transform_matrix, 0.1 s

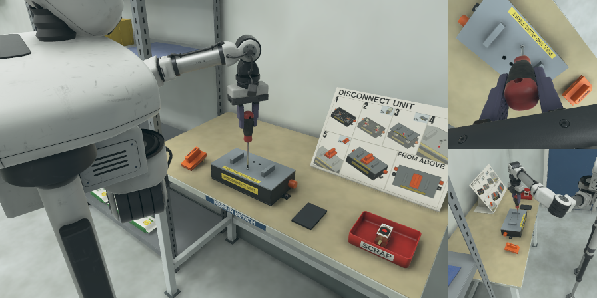R 658 188 235, 1 0 -100, -96 27 -1, 31. Base. Camera 100 -541 649, 47 74 -48, 83 -55 -3
matrix: -0.275 -0.961 0.011 0.658 -0.961 0.275 -0.003 0.188 -0.001 -0.011 -1.000 0.235; gripper: 0.031
base: 0.000 0.000 0.000

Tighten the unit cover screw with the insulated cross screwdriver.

matrix: -0.713 -0.701 0.009 0.657 -0.701 0.713 0.001 0.190 -0.007 -0.005 -1.000 0.230; gripper: 0.022
